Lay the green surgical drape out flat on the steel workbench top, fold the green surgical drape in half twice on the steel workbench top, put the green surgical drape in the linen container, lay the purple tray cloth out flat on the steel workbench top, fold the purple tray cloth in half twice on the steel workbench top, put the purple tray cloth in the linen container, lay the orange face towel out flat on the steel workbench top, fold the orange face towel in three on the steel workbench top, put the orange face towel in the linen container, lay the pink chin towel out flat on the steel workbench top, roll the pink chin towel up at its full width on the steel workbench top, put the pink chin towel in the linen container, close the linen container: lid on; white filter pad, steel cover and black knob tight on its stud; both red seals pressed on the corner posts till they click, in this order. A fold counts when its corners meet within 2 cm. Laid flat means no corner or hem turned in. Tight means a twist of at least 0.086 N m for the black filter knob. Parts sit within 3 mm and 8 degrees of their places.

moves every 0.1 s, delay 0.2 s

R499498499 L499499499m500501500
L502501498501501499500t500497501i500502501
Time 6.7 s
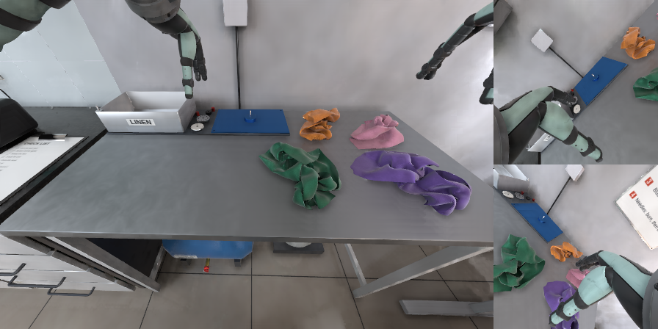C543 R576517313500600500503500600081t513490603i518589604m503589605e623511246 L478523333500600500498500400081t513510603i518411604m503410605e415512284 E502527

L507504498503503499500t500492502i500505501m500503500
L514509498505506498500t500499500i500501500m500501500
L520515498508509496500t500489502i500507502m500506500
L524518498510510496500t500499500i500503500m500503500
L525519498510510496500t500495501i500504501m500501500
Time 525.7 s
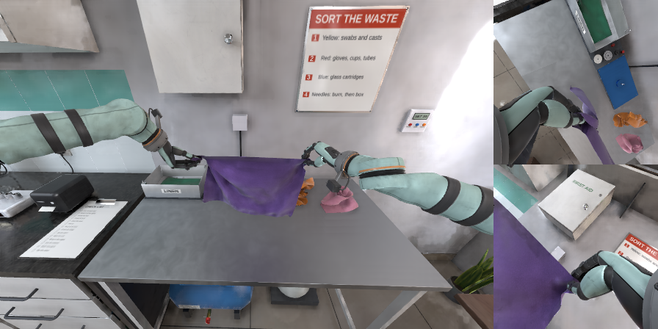C529 R549559364468573561477432570000t513537602i517545605m504543604e625553274 L462559363587534536536407500000t515461605i517454607m503463604e395525284 E501527

hold
hold
hold
hold
hold
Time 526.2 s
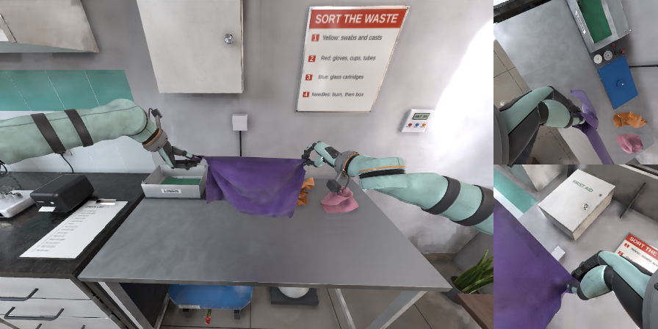C529 R549559364468573561477432570000t513537602i517545605m504543604e625553274 L462559363587534536536407500000t515461605i517454607m503463604e395525284 E501527

hold
hold
hold
R500499498 L500499498499501498500
R500498497 L501499498498503495500
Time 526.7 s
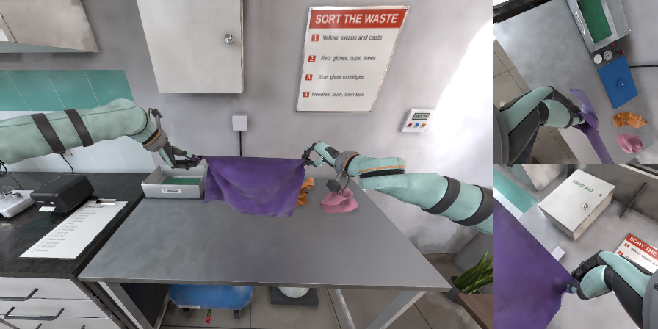C529 R549559364468573561477432570000t513537602i517545605m504543604e625553274 L462559363587534536536407500000t515461605i517454607m503463604e395525284 E501527

R500498496 L502498498496504492500
R500498495 L503499497495506490500
R500498495 L504499496495507488500
R500498495 L504499496494507488500
R499498495 L504499496494507488500
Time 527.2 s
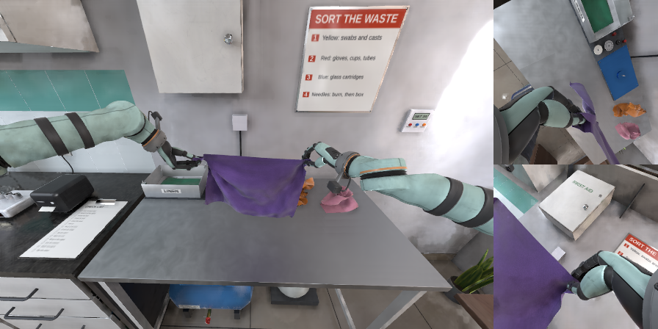C529 R549559363469573561477432570000t513537602i517545605m504543604e626552273 L464559363593524527524403504000t515461605i517453607m503463604e394529286 E501527

R499497495 L505500496494507488500
R500497495 L505500496494507488500
R500498495 L504499496494506488500
R500498496 L503499496494506488500
R500498495 L503500496495507487500
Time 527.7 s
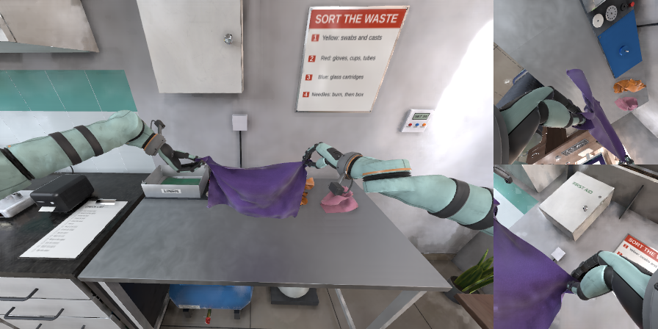C529 R549558361468573561477432570000t513537602i517545605m504543604e626552272 L466559361599504513503401514000t515461605i517453607m503463604e395544291 E501527

R500498494 L504500496495507487500
R500497495 L505499496494507488500e521542512
R500497495 L506499496494506488500e526540511
R500498495 L506500496494506488500e527535510
R500498496 L504500497496505491500e522524507
